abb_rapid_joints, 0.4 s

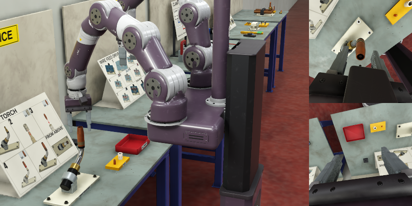R joints 15 10 4 112 0 54 -15, 391 -275 1216, 0 0 -100, 0 100 0, 94. L joints -21 37 19 90 0 33 -37, 456 35 1021, 0 0 -100, -84 -54 1, 56. Torso joints 846. Base. Camera -404 1474 1668, 34 -88 -32, -93 -36 -1
T_ROB_R: MoveAbsJ [14.6,10.1,4.2,111.7,0.0,54.0,-14.6], vmax, fine, tool0;
T_ROB_R: g_MoveTo 94.0;
T_ROB_L: MoveAbsJ [-21.1,37.4,19.4,90.4,0.4,33.0,-36.7], vmax, fine, tool0;
T_ROB_L: g_MoveTo 56.0;
Set_torso [846.1];
Set_base [0.0,0.0,0.0];

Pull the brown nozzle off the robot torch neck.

T_ROB_L: MoveAbsJ [-21.3,42.6,21.4,88.0,0.4,28.0,-36.6], vmax, fine, tool0;
